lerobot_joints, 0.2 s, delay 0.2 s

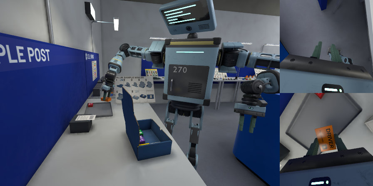R joints 58 108 -94 113 65 -49 107, 172 -636 113, 2 -25 -97, -100 -4 -1, 49. L joints 81 75 -103 133 52 -66 67, 328 323 139, 27 -1 -96, -1 -100 0, 30. Torso joints 519. Base. Camera 1091 87 460, -89 -39 -25, -41 91 3
{"right_j1.pos": 57.6, "right_j2.pos": 108.3, "right_j3.pos": -94.1, "right_j4.pos": 112.7, "right_j5.pos": 64.9, "right_j6.pos": -48.7, "right_j7.pos": 106.9, "right_grip.pos": 45, "left_j1.pos": 81.4, "left_j2.pos": 75.2, "left_j3.pos": -103.1, "left_j4.pos": 132.9, "left_j5.pos": 52.2, "left_j6.pos": -65.6, "left_j7.pos": 66.8, "left_grip.pos": 27, "t1.pos": 518.6, "forward.pos": 0.0, "left.pos": 0.0, "turn_left.pos": 0.0}

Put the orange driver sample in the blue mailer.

{"right_j1.pos": 58.3, "right_j2.pos": 99.3, "right_j3.pos": -89.6, "right_j4.pos": 127.0, "right_j5.pos": 54.8, "right_j6.pos": -62.5, "right_j7.pos": 120.4, "right_grip.pos": 42, "left_j1.pos": 81.4, "left_j2.pos": 75.2, "left_j3.pos": -103.0, "left_j4.pos": 132.9, "left_j5.pos": 52.2, "left_j6.pos": -65.6, "left_j7.pos": 66.8, "left_grip.pos": 27, "t1.pos": 518.3, "forward.pos": 0.0, "left.pos": -0.1, "turn_left.pos": 0.0}
